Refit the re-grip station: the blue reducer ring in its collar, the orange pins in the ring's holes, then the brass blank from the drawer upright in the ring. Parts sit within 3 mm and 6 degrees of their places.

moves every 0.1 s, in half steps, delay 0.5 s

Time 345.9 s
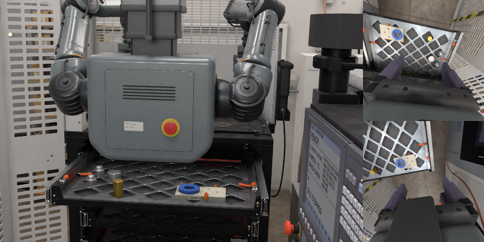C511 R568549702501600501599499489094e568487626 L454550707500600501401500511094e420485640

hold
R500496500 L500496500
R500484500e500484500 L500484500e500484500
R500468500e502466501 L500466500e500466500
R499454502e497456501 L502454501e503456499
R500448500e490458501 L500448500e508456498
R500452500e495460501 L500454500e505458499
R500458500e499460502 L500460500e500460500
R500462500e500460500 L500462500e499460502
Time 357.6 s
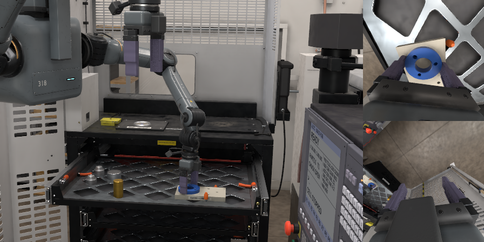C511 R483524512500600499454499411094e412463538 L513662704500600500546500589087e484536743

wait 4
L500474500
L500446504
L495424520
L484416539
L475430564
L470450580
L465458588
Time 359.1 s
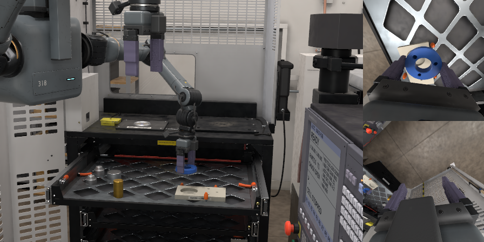C511 R483524512500600499454499411094e412463538 L509643715500600500546500589087e471528756

L465460593
L463462592
L461462588
L460462590
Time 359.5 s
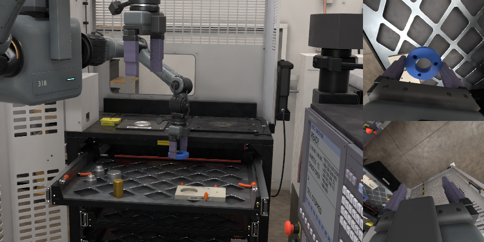C511 R483524512500600499454499411094e412463538 L500633735500600500546500589087e451524768

L460462593e436484502
L462466594e444488500
L467470594e454486499
L466472596e474470497
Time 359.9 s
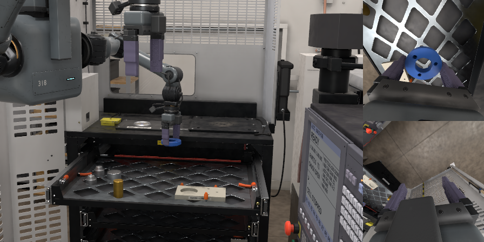C511 R483524512500600499454499411094e412463538 L492625755500600500546500589087e431522773

L465474597e481460496
L466476598501500498500e489466496
L465480597e490480497
L460484597e497488498
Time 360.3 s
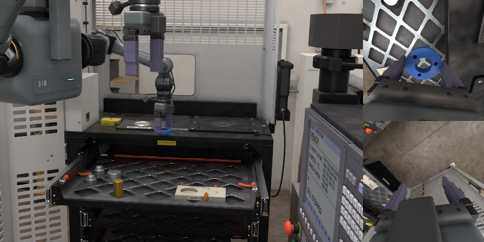C511 R483525512500600499454499411094e412463538 L483617776501600499546500589087e417518773

L460488597e507494500
L464490599
L466492598
L468494592
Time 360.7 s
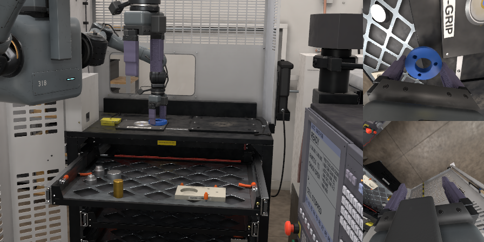C511 R483524512500600499454499411094e412463538 L475612797501600499546500589087e413511772

L471498582
L479510557
L490524529
L497520510
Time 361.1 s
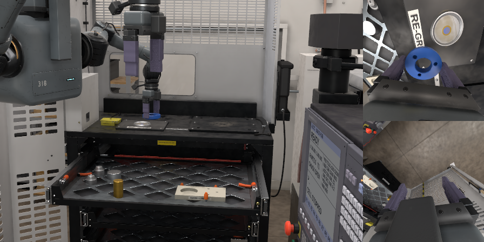C511 R483524512500600499454499411094e412463538 L467609819501600499546500589087e415510772

hold
hold
hold
hold
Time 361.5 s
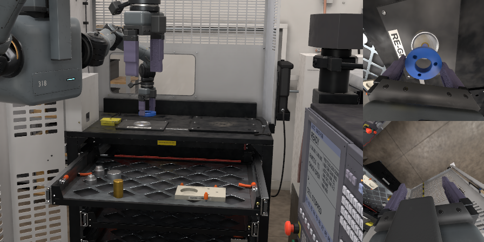C511 R483524512500600499454499411094e412463538 L461611834501600499546500589087e425513773

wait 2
L486508504
L474516508
L472520509
L477520508
L484518504
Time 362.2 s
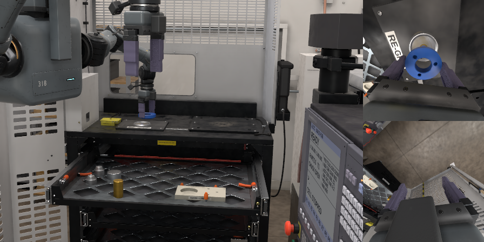C511 R483524512500600499454499411094e412463538 L461612835501600500546500589087e426514773

L492516502
L497518501
L500516500
L502510501
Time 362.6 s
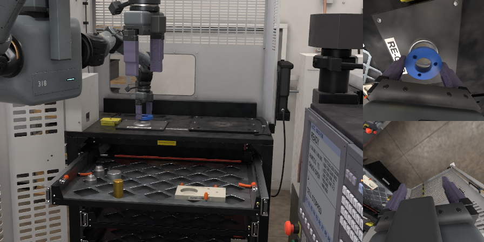C511 R483524512500600499454499411094e412463538 L456616836501600500546500589087e425516773

L500504500
hold
hold
L500500500
